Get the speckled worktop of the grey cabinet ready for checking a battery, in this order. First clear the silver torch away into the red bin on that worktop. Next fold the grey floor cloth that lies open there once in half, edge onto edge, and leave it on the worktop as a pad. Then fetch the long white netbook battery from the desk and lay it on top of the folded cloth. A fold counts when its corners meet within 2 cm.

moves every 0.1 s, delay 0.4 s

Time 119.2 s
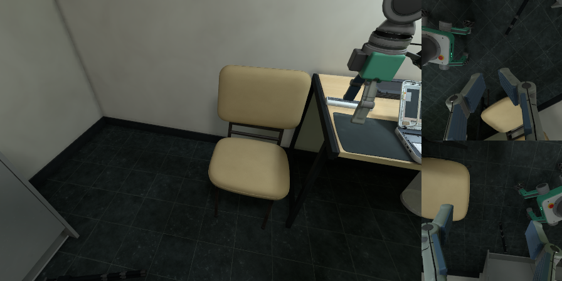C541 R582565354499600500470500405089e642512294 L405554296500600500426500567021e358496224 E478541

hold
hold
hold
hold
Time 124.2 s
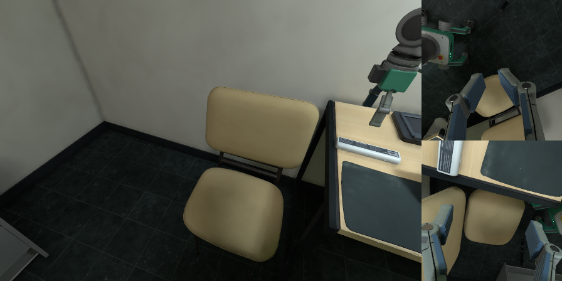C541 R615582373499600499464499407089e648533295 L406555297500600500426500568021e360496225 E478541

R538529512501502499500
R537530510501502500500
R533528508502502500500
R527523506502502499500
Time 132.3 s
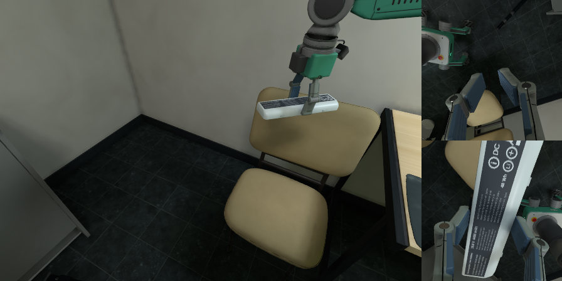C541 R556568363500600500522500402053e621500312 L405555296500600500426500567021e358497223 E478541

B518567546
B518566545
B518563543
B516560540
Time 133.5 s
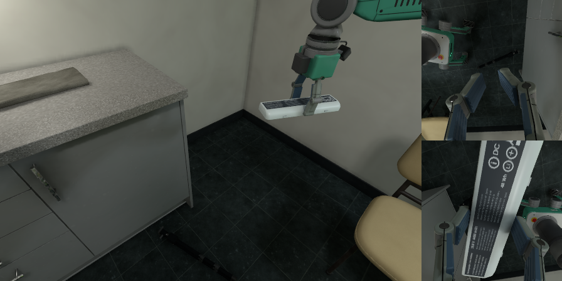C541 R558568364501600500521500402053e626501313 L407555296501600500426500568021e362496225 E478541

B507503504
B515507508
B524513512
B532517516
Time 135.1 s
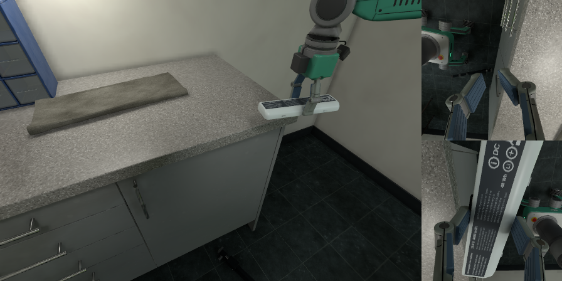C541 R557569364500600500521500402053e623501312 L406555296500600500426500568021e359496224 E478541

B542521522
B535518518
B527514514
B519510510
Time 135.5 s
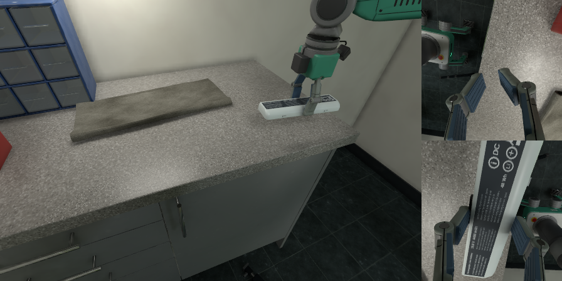C541 R557568364501600500521500402053e624501312 L407555296501600500426500568021e361496224 E478541

B510505506
hold
hold
hold
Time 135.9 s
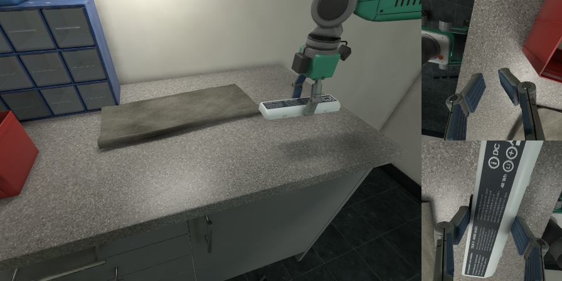C541 R558568364501600500521500402053e625501312 L407555296501600500426500568021e361496224 E478541

hold
hold
hold
hold
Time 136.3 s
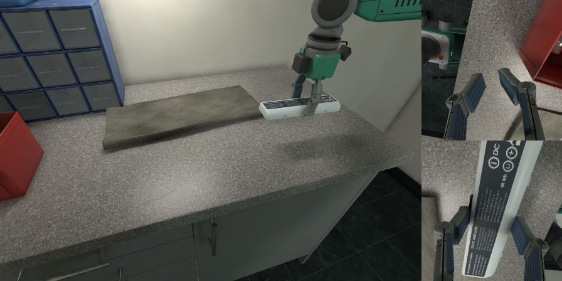C541 R557568364500600500521500402053e624501313 L407555296500600500426500568021e360496225 E478541

hold
hold
R494497501
R487498504500499500500
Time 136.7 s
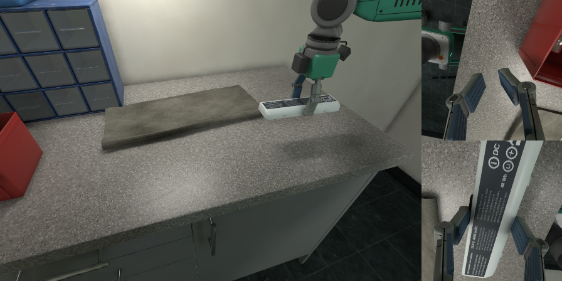C541 R557569364500600500521500402053e624501313 L407555296500600500426500568021e360496225 E478541

R477499508
R468500512500498500500
R460500515501497500500
R455500517501497500500
R453500519501497500500e453500523
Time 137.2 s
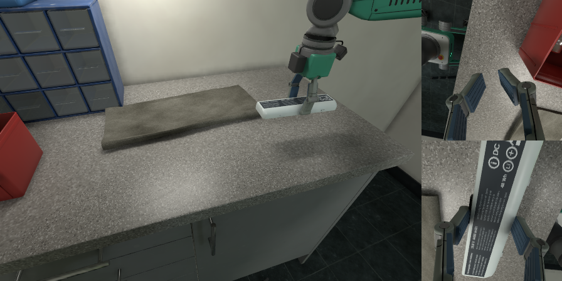C541 R553569366500600499522499402053e618499316 L406555296500600500426500568021e360496225 E478541

R452500519501497501500
R453501519501497501500
R453500519
R453500519501497500500
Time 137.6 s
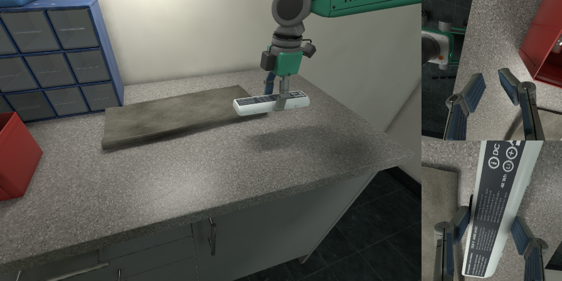C541 R536570373501600500526499403053e599496325 L406555296500600500426500568021e360496224 E478541

R453501519500497500500
R454503519501497501500
R455506518501497501500e448525509
R458510517501497500500e448531507
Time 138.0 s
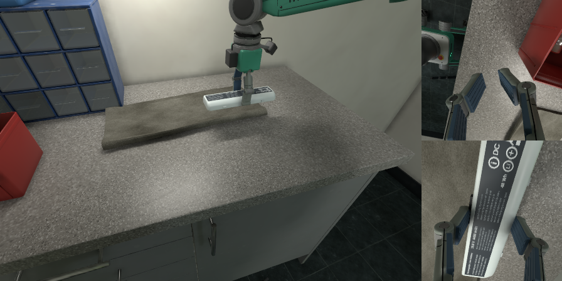C541 R516571382501600500530500404053e578499331 L407555296500600500426500568021e361496224 E478541

R463515516501498500500e449533504
R472517512501498501500
R481518508
R491516505
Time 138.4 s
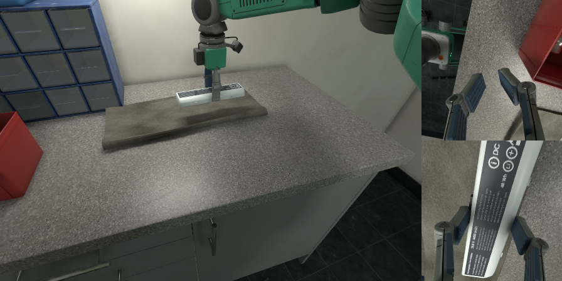C541 R496575390500600499535499406053e556508335 L407555296500600500426500568021e361496224 E478541

R497514502501500500526
R501510500
R502505499
R503501499
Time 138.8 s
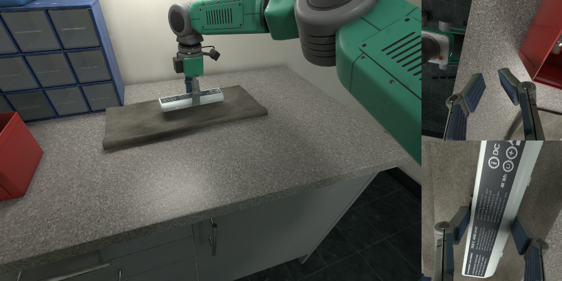C541 R484583395500600499537499407053e544518335 L407555296500600500426500568021e361496224 E478541

hold
hold
hold
hold
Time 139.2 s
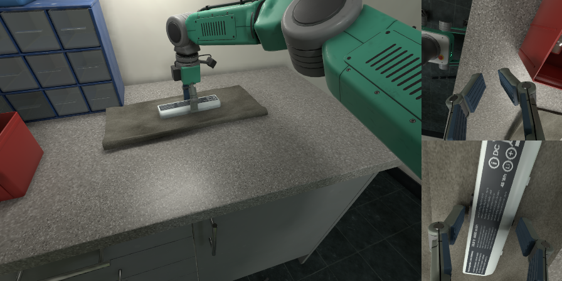C541 R483588396500600500537500407079e543520335 L407555296500600500426500568021e361496224 E478541

hold
hold
hold
R503499499
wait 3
R502492498
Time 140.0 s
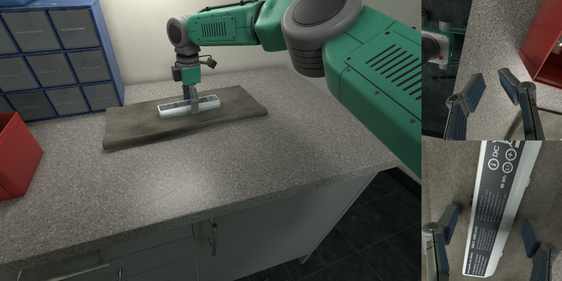C541 R484588396500600500537500407079e543520336 L407555296500600500426500568021e361496224 E478541

R503485498
R506476496
R511470492
R521466486
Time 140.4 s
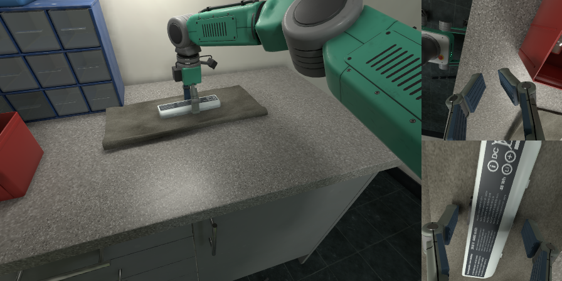C541 R484587396500600500537500407079e543519335 L407555296500600500426500568021e361496224 E478541

R530466481
R537469477e544473496
R541473474e548477494
R544476472
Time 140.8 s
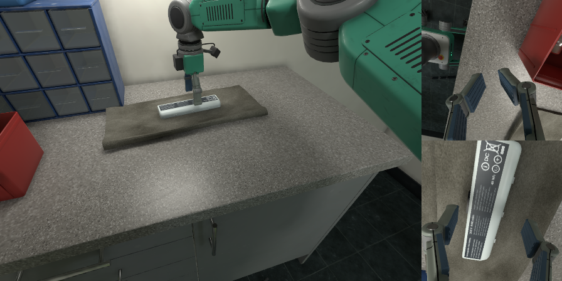C541 R488576393500600501537500407079e551510335 L407555296500600500426500568021e361496224 E478541

R543476472
R539478475
R533481479
R524487485
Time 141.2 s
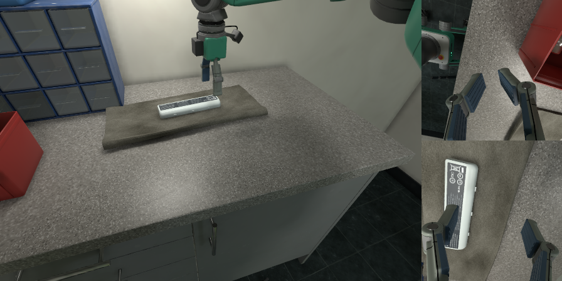C541 R504564383500600501537501407079e573497331 L407555296500600500426500568021e361496224 E478541

R515492490
R507495495
hold
hold
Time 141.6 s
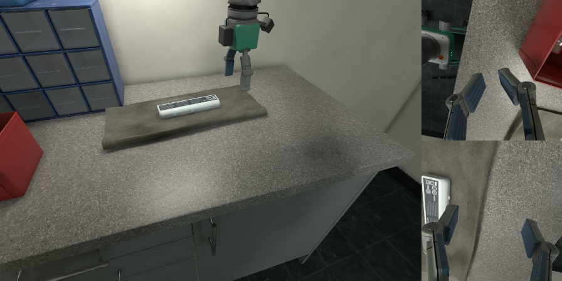C541 R518556374499600501537501407079e588490325 L407555296500600500426500568021e361496225 E478541

R500499498
hold
hold
hold
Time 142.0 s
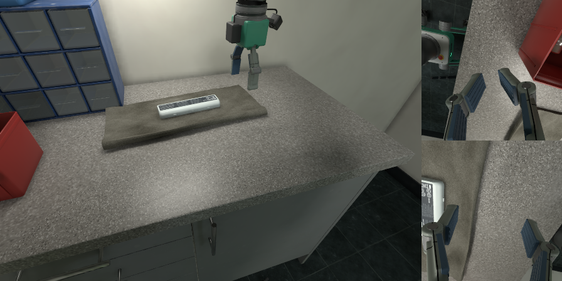C541 R520555373500600500537500407079e589490324 L407555296500600500426500568021e361496225 E478541

hold
hold
hold
hold
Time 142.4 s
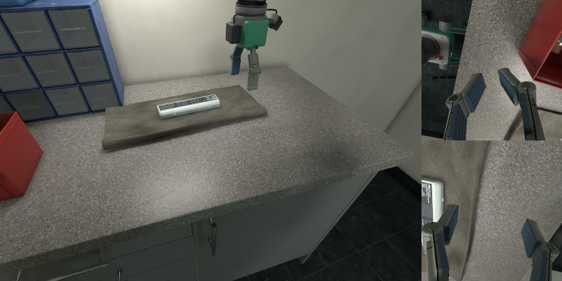C541 R520555373500600500537500407079e590490324 L407555296500600500426500568021e361496225 E478541

hold
hold
hold
hold
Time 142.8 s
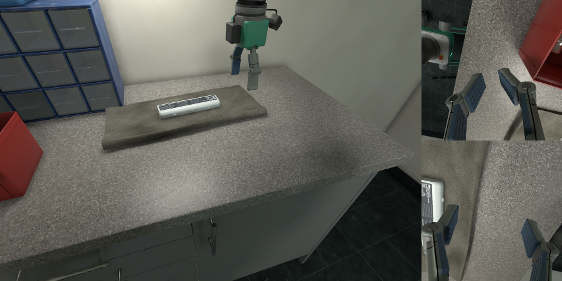C541 R520555373500600500537500407079e590490324 L407555296500600500426500568021e361496225 E478541

hold
hold
hold
hold
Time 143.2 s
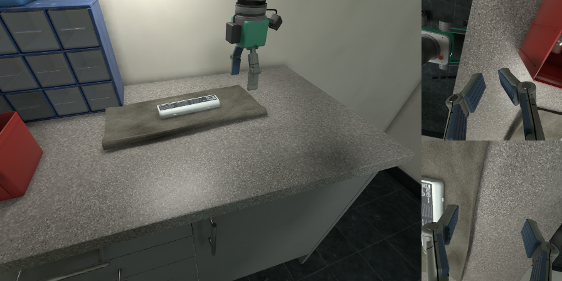C541 R520555373500600500537500407079e590490324 L407555296500600500426500568021e361496225 E478541

done
